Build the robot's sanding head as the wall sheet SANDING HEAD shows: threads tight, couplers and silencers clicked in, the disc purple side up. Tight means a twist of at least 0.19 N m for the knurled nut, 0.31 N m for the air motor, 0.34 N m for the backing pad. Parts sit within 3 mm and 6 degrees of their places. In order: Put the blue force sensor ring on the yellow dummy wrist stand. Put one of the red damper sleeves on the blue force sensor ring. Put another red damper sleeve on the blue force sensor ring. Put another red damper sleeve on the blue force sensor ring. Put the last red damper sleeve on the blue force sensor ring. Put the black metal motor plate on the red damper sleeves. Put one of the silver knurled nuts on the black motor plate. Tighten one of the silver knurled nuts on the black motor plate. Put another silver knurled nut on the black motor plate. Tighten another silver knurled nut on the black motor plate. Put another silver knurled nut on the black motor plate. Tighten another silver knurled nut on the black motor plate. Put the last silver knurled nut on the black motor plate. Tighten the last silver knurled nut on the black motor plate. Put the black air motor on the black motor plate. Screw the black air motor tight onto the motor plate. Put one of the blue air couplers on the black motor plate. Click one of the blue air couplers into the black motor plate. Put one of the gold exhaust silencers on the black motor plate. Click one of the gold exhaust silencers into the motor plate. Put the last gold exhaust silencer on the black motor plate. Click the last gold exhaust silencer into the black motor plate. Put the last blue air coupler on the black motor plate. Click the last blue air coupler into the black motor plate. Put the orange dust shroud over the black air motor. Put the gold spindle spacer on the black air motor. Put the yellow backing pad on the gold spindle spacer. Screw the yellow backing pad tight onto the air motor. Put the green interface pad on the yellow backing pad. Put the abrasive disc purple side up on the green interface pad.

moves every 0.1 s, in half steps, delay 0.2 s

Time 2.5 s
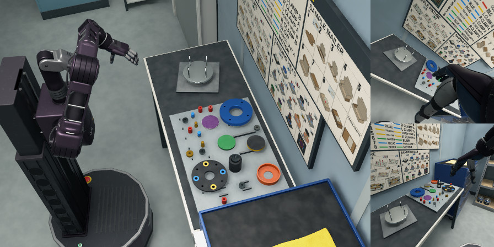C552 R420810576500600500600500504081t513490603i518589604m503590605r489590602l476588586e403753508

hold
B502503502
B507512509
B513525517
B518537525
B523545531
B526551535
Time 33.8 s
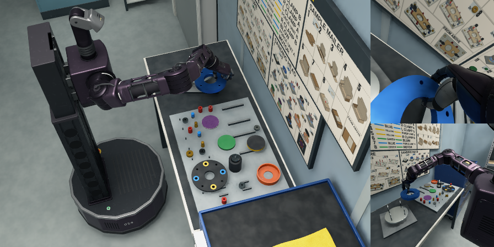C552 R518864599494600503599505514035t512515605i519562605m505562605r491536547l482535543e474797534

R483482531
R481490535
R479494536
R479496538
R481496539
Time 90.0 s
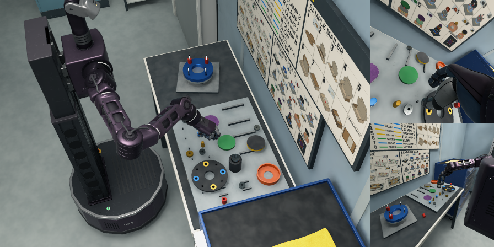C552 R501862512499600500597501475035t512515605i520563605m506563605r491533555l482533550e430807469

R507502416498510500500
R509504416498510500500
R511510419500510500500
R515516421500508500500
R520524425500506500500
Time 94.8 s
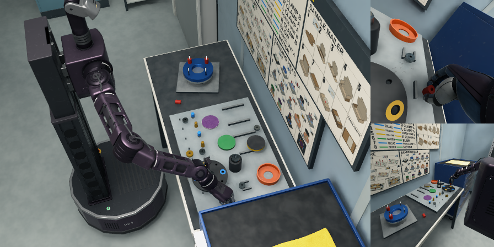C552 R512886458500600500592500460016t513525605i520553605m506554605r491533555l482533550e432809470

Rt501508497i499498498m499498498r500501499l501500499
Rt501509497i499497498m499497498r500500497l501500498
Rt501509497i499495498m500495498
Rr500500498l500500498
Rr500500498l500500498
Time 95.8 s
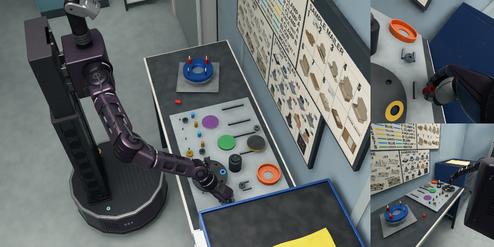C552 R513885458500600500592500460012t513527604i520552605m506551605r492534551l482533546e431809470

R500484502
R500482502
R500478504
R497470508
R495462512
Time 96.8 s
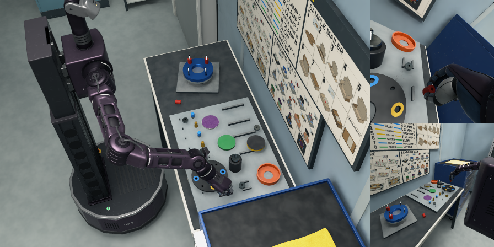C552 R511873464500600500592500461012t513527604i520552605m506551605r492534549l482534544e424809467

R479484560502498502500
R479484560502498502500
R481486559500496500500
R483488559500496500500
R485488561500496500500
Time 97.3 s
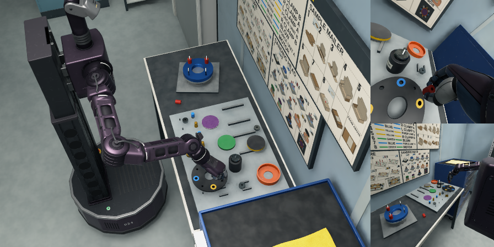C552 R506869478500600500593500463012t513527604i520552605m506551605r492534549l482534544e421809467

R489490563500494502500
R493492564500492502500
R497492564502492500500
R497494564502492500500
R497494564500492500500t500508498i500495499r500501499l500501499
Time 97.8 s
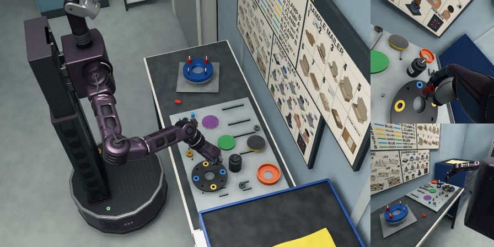C552 R503867494500600500595500467012t513527604i520552605m506551605r492534549l482534544e424808467

R497494562500492500500
R497494564500492500500
R497494564500492500500
R499494564500492500500
R499494564500492500500
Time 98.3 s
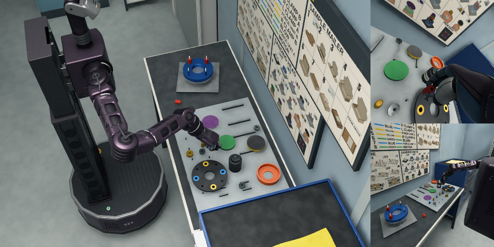C552 R502866510500600500597500474012t512527604i521551605m506551605r492535548l482535543e432807470

R497494564500492500500
R497494564500492500500
R497494564500492500500
R499494564500492502500
R499494564502492500500
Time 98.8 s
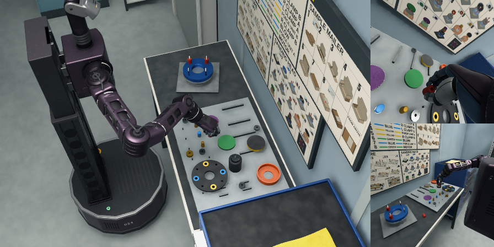C552 R502864526500600500598500481012t512527605i521551605m506551605r492535548l482535543e442806476

R497494564500492500500
R497494564500492500500
R499494566500492500500
R499492566500492500500
R497492564500492500500
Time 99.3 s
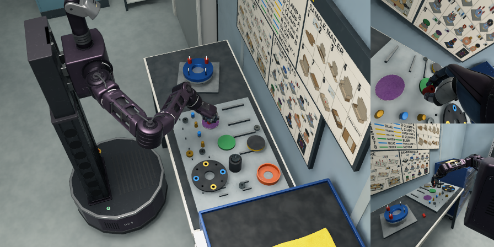C552 R502863540500600500599500487012t512527604i521551605m506551605r492535548l482535543e451805482

R495494564500492500500e540460547
R495494564500492500500e542446554
R497492562500492500500e536454553
R497494562500492500500t502509498i498496499e532474551
R497494562500492500500e530472555
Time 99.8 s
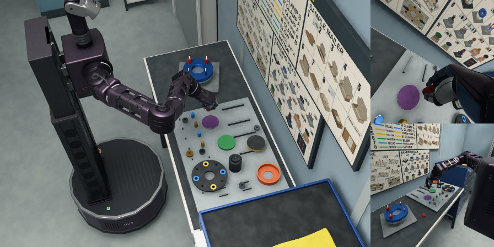C552 R501861558500600500600500495012t512527604i521551605m506551605r492535548l482535543e464797497

R495492564500492500500e527472558
R495492564500492500500e525482556
R495492564500492500500e524488554
R497494564502492500500e519478560
R495496564502492500500e517476562
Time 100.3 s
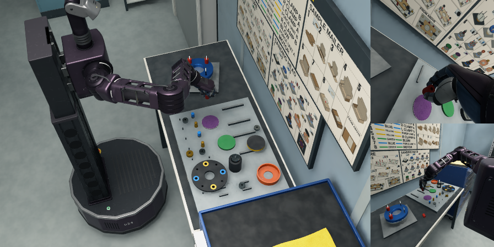C552 R501860573499600500600501502012t513527605i520552605m506551605r492535548l482535543e471792511

R497494562500492498500e513484557
R497494562500492498500
R499496564500494500500
R499496564500496500500
R499498564500496498500t500508498
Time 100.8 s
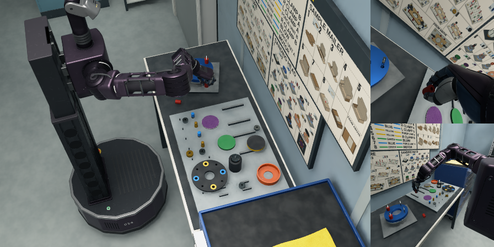C552 R501859588500600500600500508012t513527605i520552605m506551605r492535548l482535543e474788523

R501498564500496498500
R501498564500496498500e503494560
R499500562500496500500e499482566
R497502560500496498500e495486564
R497504556
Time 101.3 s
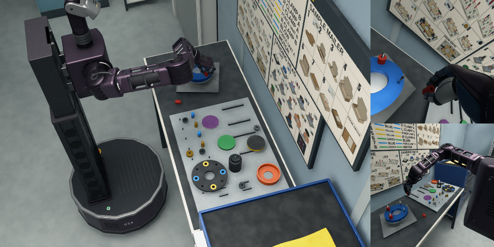C552 R502859605500600500599500512012t513527605i520552605m506551605r492535548l482535543e476787542

R496506546
R497504536
R496506526
R497502516
R497500508
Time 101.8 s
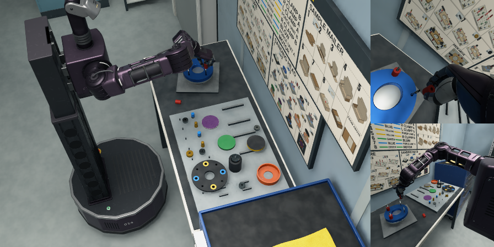C552 R501860617501600500599499513012t513527605i520551605m506551605r492535548l482535543e476789553

hold
hold
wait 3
R496498498
R496498498498500500500
R498500500
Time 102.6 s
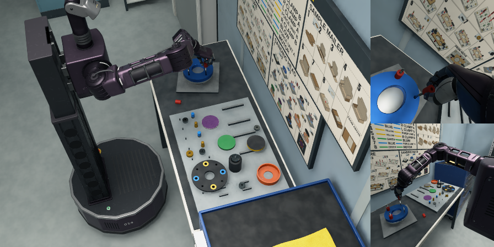C552 R501861618501600500599499513012t513527605i520551605m506551605r492535548l482535543e476789553

hold
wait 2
R498500502
R498502504502500500500
R496504504t499509498
R496506504502500500500
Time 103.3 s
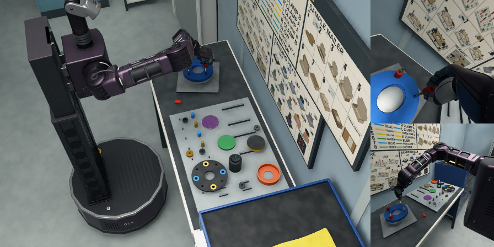C552 R501861618501600499599499513012t513527605i520551605m506551605r492535548l482535543e476789554

R498510502
R498510502
R498508502
R498506502
R498504502
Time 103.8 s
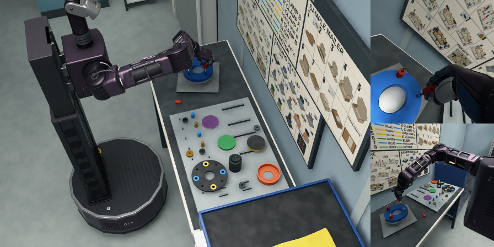C552 R501863619500600500599500513012t511527605i520551605m506551605r492535548l482535543e476791554

R498502502t502509497
hold
R496500500
hold
hold
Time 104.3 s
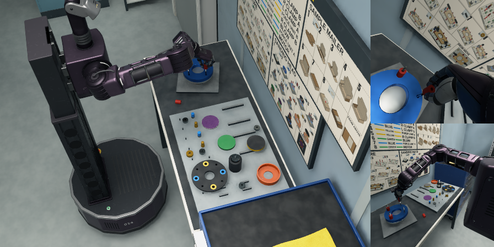C552 R501864619500600500599500513012t512527605i520551605m506551605r492535548l482535543e476791554

hold
R500502502
R500504502
R498510502
R496514502
R496520502
R498522500
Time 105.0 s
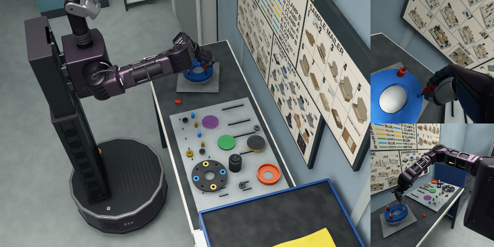C552 R501866619500600500599500513012t512527605i520551605m506551605r492535548l482535543e476792555

R498524500
R498522500
R498520500
R500516500
R500514500
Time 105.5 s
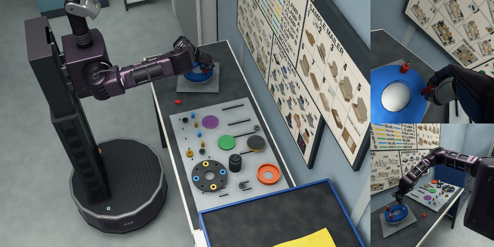C552 R501871619500600500599500513012t512527605i520551605m506551605r492535548l482535543e477796555

R498510502
R498508502
hold
hold
hold
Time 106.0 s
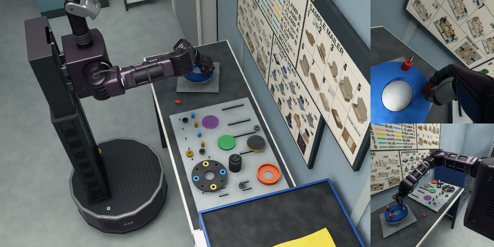C552 R501874619500600500599500513012t512527605i520551605m506551605r492535548l482535543e477798556

Rt500504499i500498499m500498499
Rt500499500i500499500m500499500
Rt500498500i500502500m500502500
Rt500496500i500504500m500505500
R496500500t500490500i500511500m500511500r500500501l500500501
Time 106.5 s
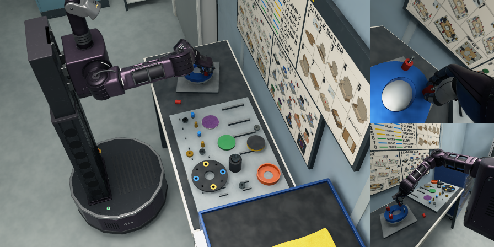C552 R501875619500600500599500513014t512525605i520552606m506552605r492535548l482535543e477798556

Rt500489500i500511500m500511500r500500503l500498502
Rt500493500i500507500m500507500r500499503l500499502
Rr500497503l501499504
Rr500498503
Rl500499503
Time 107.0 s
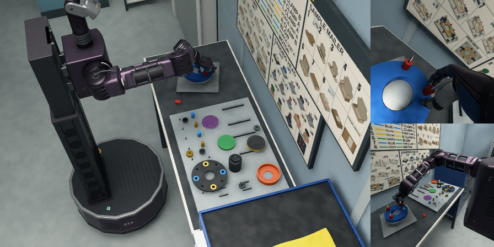C552 R501875619500600500599500513036t512515605i520563605m506564605r492534551l482534546e477798556

Rr500500502
Rl500500502
hold
Rr500501501
hold
R498498502r500501501
R498490502
R498480502
R498462500
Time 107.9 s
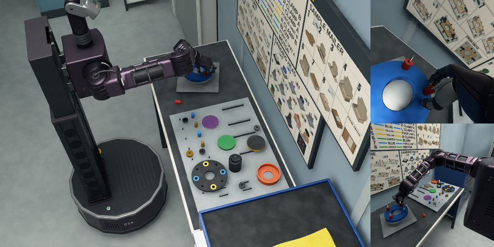C552 R501875619500600500599500513037t512514605i520563605m506564605r492534555l482533550e477798556

R498448500
R496440496500496500500
R491442491500492500500
R483462483500482500500
R476484476500472500500
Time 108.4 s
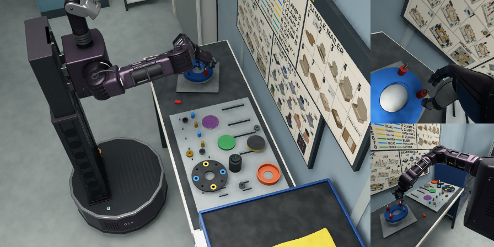C552 R501863618500600500599499515037t512514605i520564605m506564605r492534555l482533550e476790552

R470498469500466502500
R469502467500466502500
R469504467498466500500
R469504467498464500500e496490450
R469504467500464500500
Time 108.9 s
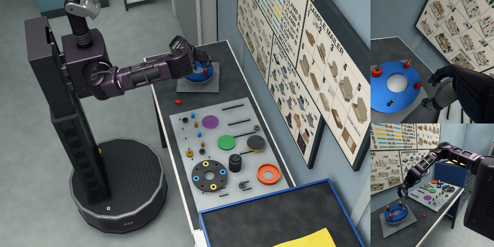C552 R494860611500600501592500539037t512514605i520564605m506564605r492534555l482533550e476787539

R469504467500466502500
R470506469500466502500
R468510469498466500500
R464522473500464500500
R462534475500464500500e499530460
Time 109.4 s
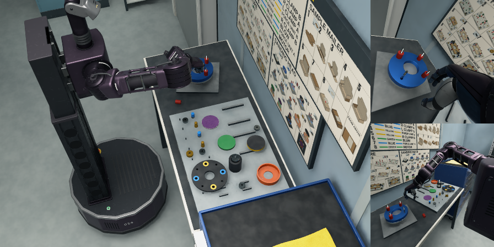C552 R487862603500600500575500566037t512514605i520564605m506564605r492534555l482533550e475787527

R460542477500466502500e499550458
R460546479500466502500e498562456
R459548481500466500500e495566457
R459546481500466500500e493556463
R463542481500470500500e492548471
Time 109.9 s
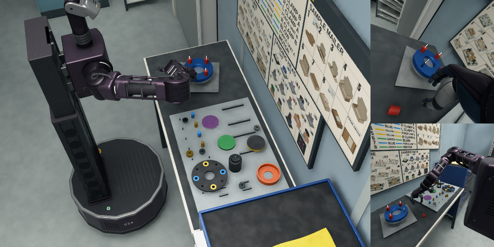C552 R478871597500600500552500586037t512514605i520564605m506564605r492534555l482533550e474799516

R467538483500474500500e492540475
R473530488500478500500e492532481
R479524490500482500500e493524485
R487516493500488500500e495514490
R490512497500494500500e497512492
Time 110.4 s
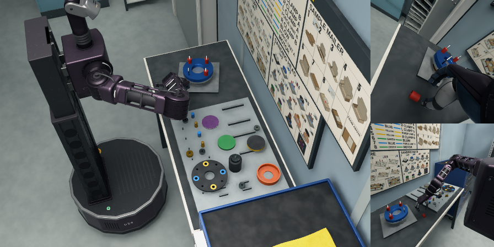C552 R470881593500600500531500595037t512514605i520564605m506564605r492534555l482533550e472808511

Re498506496
R498500500500498500500
hold
hold
R498500502
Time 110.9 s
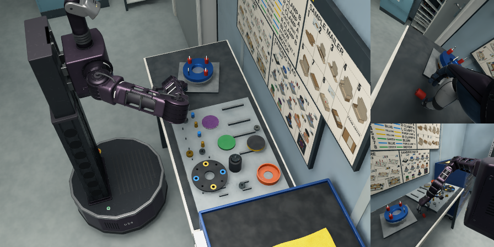C552 R468883592500600500525500597037t512514605i520564605m506564605r492534555l482533550e472810509

R498502502
R498506502
R498514502
R498522504
R500528504
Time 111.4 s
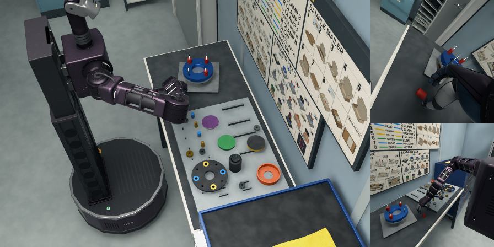C552 R468885592500600500525500597037t512514605i520564605m506564605r492534555l482533550e472811510

R500530502
R500528502
R498524502e496526500
R498516502e494526496
R498510500e495520494
